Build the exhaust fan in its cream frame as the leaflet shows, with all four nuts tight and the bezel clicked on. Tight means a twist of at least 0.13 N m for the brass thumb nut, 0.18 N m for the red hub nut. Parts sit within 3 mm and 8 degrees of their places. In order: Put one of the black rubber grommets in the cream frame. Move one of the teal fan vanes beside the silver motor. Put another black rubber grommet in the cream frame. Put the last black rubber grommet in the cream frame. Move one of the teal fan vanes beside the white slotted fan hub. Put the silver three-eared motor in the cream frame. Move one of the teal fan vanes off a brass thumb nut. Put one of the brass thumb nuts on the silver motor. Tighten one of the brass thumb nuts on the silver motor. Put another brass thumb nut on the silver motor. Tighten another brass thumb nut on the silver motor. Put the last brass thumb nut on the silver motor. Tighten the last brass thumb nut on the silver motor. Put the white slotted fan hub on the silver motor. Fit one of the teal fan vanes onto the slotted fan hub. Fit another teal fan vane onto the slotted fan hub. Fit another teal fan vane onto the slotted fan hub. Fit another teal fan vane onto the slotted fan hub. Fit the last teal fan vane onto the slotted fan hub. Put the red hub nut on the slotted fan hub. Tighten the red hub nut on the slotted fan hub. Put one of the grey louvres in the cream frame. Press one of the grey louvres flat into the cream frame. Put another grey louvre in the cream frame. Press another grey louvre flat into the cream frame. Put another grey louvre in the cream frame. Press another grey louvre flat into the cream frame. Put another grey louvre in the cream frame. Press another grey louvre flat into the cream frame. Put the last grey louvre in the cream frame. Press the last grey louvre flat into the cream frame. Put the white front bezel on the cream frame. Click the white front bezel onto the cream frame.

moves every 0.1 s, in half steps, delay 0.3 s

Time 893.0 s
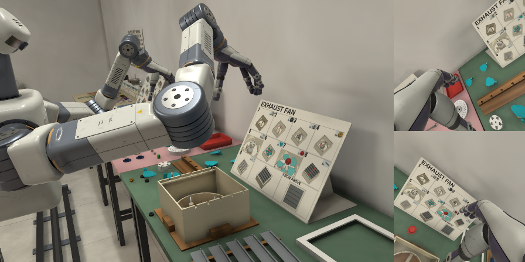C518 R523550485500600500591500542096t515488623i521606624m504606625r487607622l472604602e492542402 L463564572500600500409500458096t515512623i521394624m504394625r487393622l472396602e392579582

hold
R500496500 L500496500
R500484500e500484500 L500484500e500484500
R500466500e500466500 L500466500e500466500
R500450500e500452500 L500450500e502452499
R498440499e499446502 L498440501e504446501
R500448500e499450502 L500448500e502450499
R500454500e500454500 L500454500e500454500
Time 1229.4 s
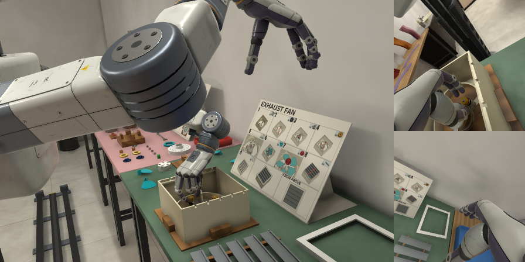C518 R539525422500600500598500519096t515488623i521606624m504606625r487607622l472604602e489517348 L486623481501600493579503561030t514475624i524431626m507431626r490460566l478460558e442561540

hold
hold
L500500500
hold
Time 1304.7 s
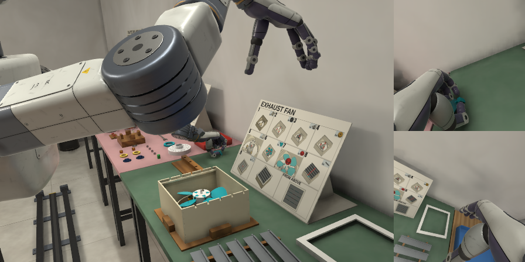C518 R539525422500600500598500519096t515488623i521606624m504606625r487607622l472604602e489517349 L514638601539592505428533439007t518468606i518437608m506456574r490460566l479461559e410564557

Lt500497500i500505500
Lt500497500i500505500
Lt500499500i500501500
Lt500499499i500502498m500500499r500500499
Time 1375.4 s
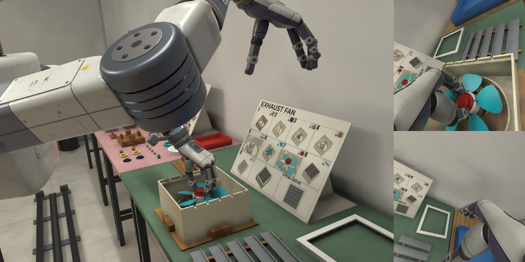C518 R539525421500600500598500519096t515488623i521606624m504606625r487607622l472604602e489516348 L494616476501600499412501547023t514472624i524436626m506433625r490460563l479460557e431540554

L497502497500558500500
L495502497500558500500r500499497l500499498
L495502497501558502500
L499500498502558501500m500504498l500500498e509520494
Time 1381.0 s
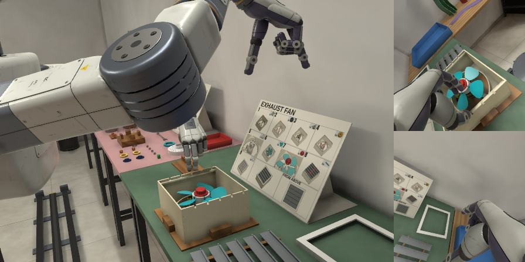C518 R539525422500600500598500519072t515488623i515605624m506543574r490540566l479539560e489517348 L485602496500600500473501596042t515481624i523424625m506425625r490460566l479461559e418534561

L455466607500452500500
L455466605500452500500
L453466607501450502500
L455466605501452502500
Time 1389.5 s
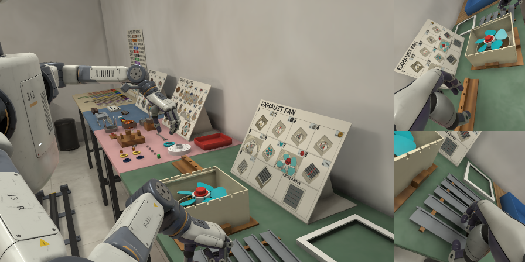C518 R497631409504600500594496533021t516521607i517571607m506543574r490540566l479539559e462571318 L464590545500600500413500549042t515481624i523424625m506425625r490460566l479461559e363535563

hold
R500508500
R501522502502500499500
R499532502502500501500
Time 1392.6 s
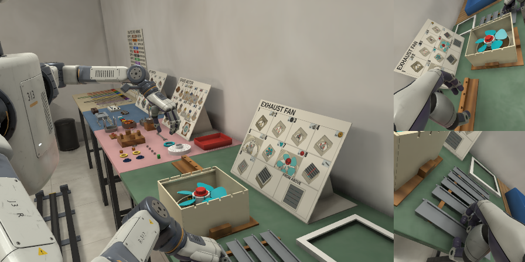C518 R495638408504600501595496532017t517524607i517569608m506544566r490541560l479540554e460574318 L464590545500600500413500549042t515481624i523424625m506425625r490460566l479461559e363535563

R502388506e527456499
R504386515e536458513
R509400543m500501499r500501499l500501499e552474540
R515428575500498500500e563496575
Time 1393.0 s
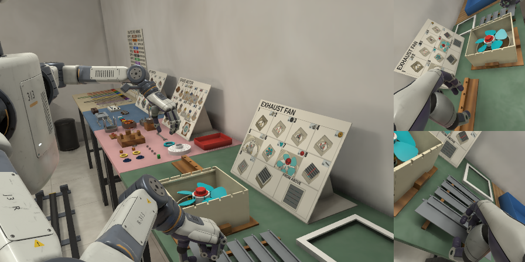C518 R495624409504600502595496532017t517525607i517569608m506544565r490542558l478541552e462569316 L464590545500600500413500549042t515481624i523424625m506425625r490460566l479461559e363535563

R520458602500496500500e568510604
R524484616498494501500e563514616
R524500618e551518617
R522508618500496500500e541516618
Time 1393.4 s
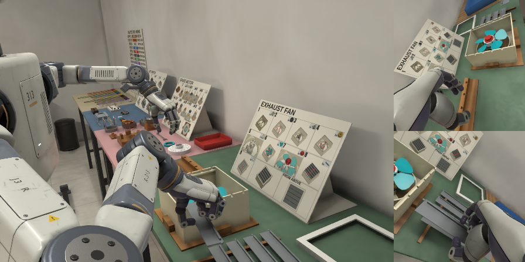C518 R496605416504600502594495533017t518525607i517569608m506545563r490543556l478542551e471564323 L464590545500600500413500549042t515481624i523424625m506425625r490460566l479461559e363535563

R522512618502496499500e531512612 L500500500
R524512618502496499500
R524512618501496498500
R522512618499494498500
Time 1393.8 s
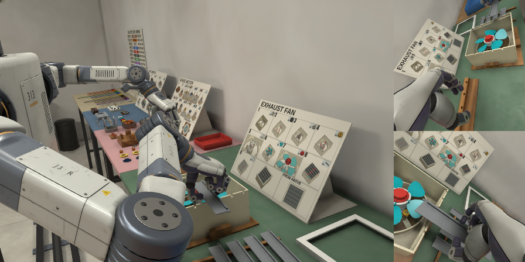C518 R501603438503600501593497536017t518525607i517569608m506545563r490543556l478542551e482567346 L464590545500600500413500549042t515481624i523424625m506425625r490460566l479461559e363535563

R522512616e504496604
R523510612502496499500
R518514594502496499500
R513522565
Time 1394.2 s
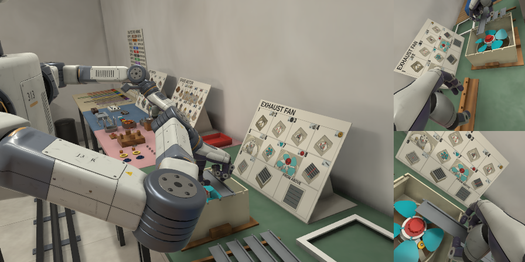C518 R505606462504600501592496539017t518525607i517569608m506545563r490543556l478542551e485568368 L464590545500600500413500549042t515481624i523424625m506425625r490460566l479461559e363535563

R507522535
hold
R502504501
hold
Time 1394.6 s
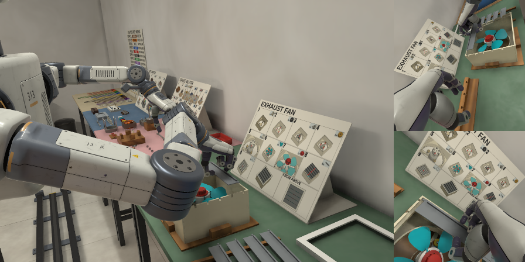C518 R509608480503600501591497541017t518525607i517569608m506545563r490543556l478542551e484567386 L464590546500600500413500549042t515481624i523424625m506425625r490460566l479461559e363535563

hold
R502510499507494502500
R502518499511488503500
R503522497509490504500
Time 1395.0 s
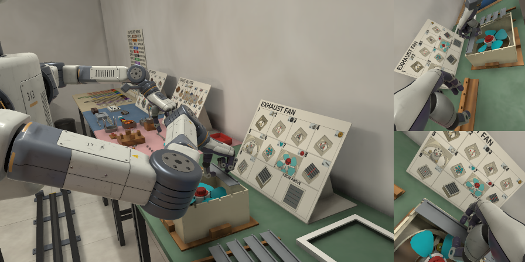C518 R509610482504600502591496541017t518525607i517569608m506545563r490543556l478542551e483568387 L464590545500600500413500549042t515481624i523424625m506425625r490460566l479461559e363535563

R501516498
R500512500
Rt499504498m500500499r500500499
hold
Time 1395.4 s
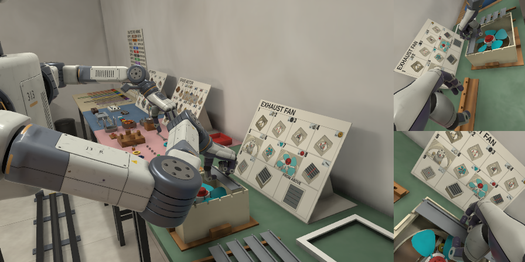C518 R510613482502600507589496546017t518525607i517569608m506545563r490543556l478542551e483570384 L464590545500600500413500549042t515481624i523424625m506425625r490460566l479461559e363535563

hold
hold
R501500498
R501498498
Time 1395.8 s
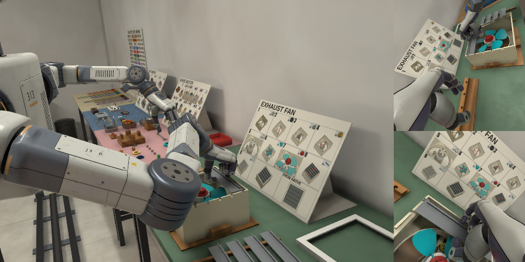C518 R509614482501600507589496546018t517524607i517568608m506545563r490543556l478542551e483571384 L464590545500600500413500549042t515481624i523424625m506425625r490460566l479461559e363535563

R501500498
hold
hold
hold
Rt500502499i501497499
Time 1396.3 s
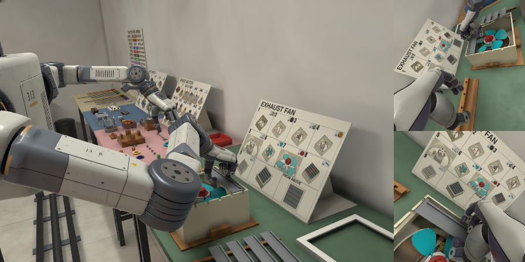C518 R510614482501600507589496546018t517524607i517569608m506545562r490543556l478542551e483571383 L464590545500600500413500549042t515481624i523424625m506425625r490460566l479461559e363535563

Rt501500500i500499500
Rt500498500i500502500
Rt499495501i499505500
Rt499495500
Rt499497500i499504500m500499503r500499502l500499501
Rm500499506r500497503l501497503
Rr500498506l500499504
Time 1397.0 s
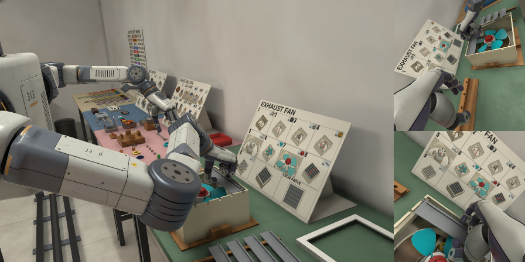C518 R510614482501600507589496546021t517522607i517571608m506545562r490543556l478542551e483571383 L464590545500600500413500549042t515481624i523424625m506425625r490460566l479461559e363535563

Rm500500506r500499504l501498504
Rm500500506l501499506
R500498500r500500502
R500494500m500500503r500500502l500501503
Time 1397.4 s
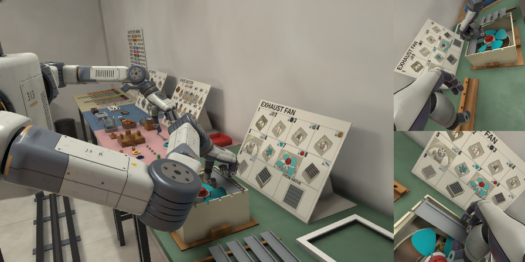C518 R510614482501600507589496546025t516519607i516574608m506544567r490540559l478540553e483571383 L464590545500600500413500549042t515481624i523424625m506425625r490460566l479461559e363535563

R500490500r500500502l500500501
R500486500r500500502
R493484498497500503500r500500502
R482482492491504506500r500500502e506484509
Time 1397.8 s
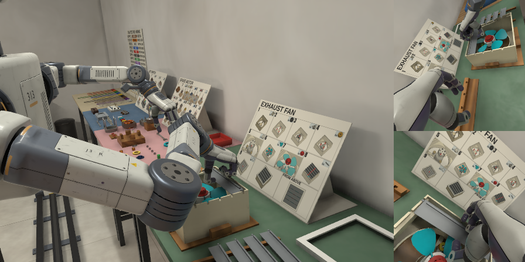C518 R510614482501600507589496546025t516519607i516574608m506544573r490540563l479539559e483571383 L464590545500600500413500549042t515481624i523424625m506425625r490460566l479461559e363535563

R470488489486506510500e506484515
R468498488485508512500e503488518
R473506492488506511500
R486512495
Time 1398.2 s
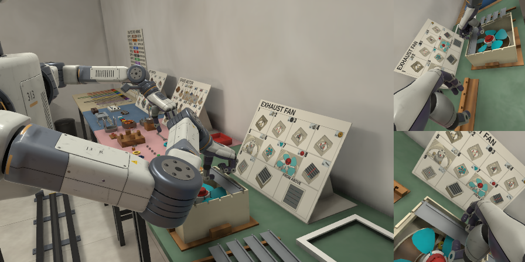C518 R508611481499600505589498545025t516519607i516574608m506544574r490540565l478539559e484569384 L464590545500600500413500549042t515481624i523424625m506425625r490460566l479461559e363535563

R498514499
R504512501
R507508502
R509506504
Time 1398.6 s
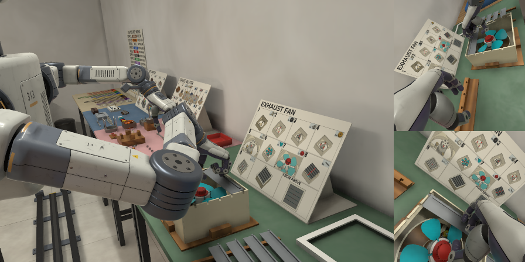C518 R503611479493600497591507541025t516519607i516574608m506544574r490540566l478539559e484568386 L464590545500600500413500549042t515481624i523424625m506425625r490460566l479461559e363535563

R509508504
R509510504
R509510504
R509510504
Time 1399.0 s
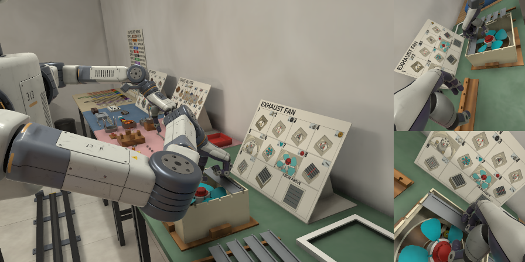C518 R504613479493600497591507541024t516519607i517573607m506544574r490540566l478539559e483569387 L464590545500600500413500549042t515481624i523424625m506425625r490460566l479461559e363535563

R507506504
R505504505
R505500503
R504496501
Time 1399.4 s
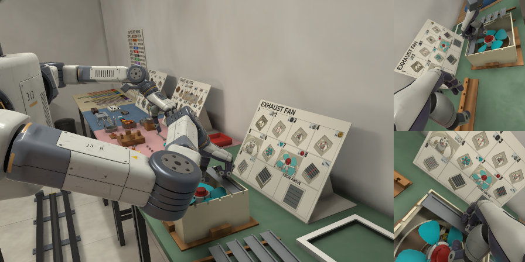C518 R506614480493600497591507541025t516519607i516574607m506544574r490540566l478539559e483569387 L464590545500600500413500549042t515481624i523424625m506425625r490460566l479461559e363535563

R502490501
R500480500
R498472501
R498468499
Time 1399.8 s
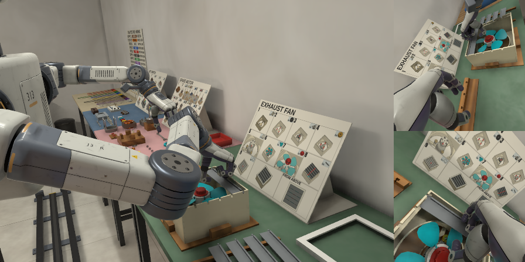C518 R506614481493600497591507541025t516519607i516574608m506544574r490540566l478539559e483569388 L464590545500600500413500549042t515481624i523424625m506425625r490460566l479461559e363535563

R498474499
R498484499
hold
hold
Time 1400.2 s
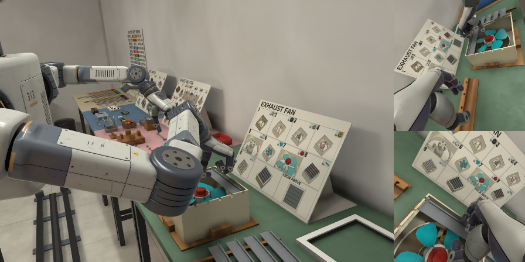C518 R506609480493600497591507541025t516519607i516574608m506544574r490540566l478539559e484567388 L464590545500600500413500549042t515481624i523424625m506425625r490460566l479461559e363535563

hold
R502490483t500501499i500498499
R502484460499502498500t500503499i500496499m500500498r500500498l501501499
R504496427501504496500t500501500i500499500m500499500r500500501l501500500e511502429
R504516402501504496500t500503499i500497499m500499499r500500499l500500499e504514402
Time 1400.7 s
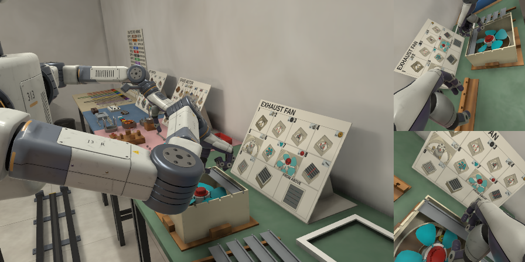C518 R506607480493600497591508541025t516519607i516574608m506544574r490540566l478539559e484566388 L464590545500600500413500549042t515481624i523424625m506425625r490460566l479461559e363535563

R504530387503504495500t500499500i500499500m500500501r500500501l500500501e495520386
R503530385503504495500t500502499i500496499m500500499r500500499l500500499e488518383
R501532386501504496500t501500501i500501501m500500501r500500501l500500501e483512385
R503530385501504496500m500500501e474508385
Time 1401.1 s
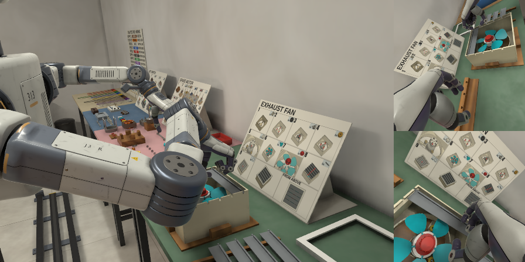C518 R507607468495600498592505540021t516521606i517572607m506543573r490540565l479539559e486567376 L464590546500600500413500549042t515481624i523424625m506425625r490460566l479461559e363535563

R503530385501506496500e467504387
R503530385501506496500e461500388
R503532384501504496500e454496388
R502536390501504496500e448496396
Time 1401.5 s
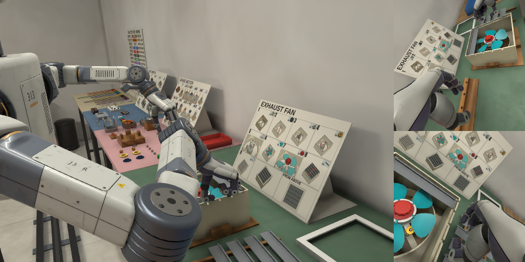C518 R507612446499600500593501537020t517522606i517571608m506543574r490540566l479539559e482570353 L464590545500600500413500549042t515481624i523424625m506425625r490460566l479461559e363535563

R504550404501504496500e448498412
R503564425501504498500e452504436
R501568454e466512465
R499556482e481516490
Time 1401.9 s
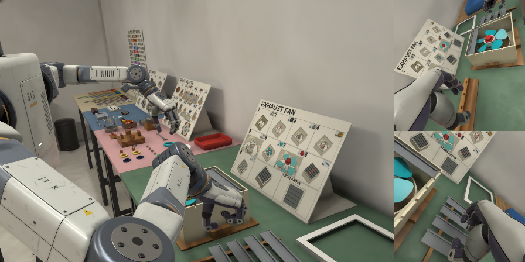C518 R508619423502600501594498534021t517522607i517572608m506543574r490540566l478539560e474569331 L464590545500600500413500549042t515481624i523424625m506425625r490460566l479461559e363535563

R499534498
R501514502
hold
hold
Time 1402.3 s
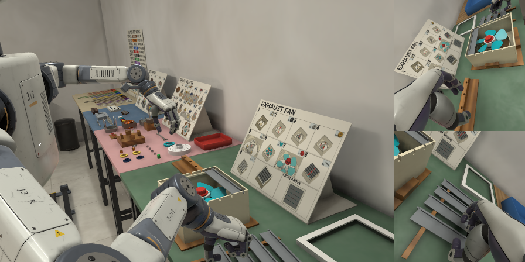C518 R508631413503600501595496532021t517522607i517572608m506543574r490540566l478539560e467571323 L464590545500600500413500549042t515481624i523424625m506425625r490460566l479461559e363535563

R501514502499500498500
R501530502
R501534502
R500524500
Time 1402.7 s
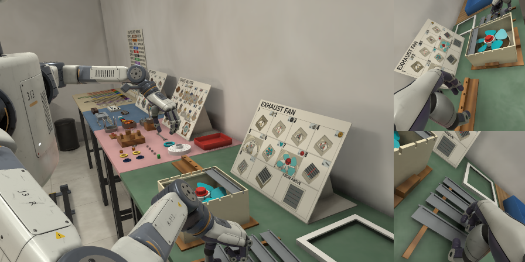C518 R509632413503600501595496532021t517522607i517572608m506543574r490540566l478539560e466572323 L464590545500600500413500549042t515481624i523424625m506425625r490460566l479461559e363535563

R496514499
R491508496
R488506495
R486504495
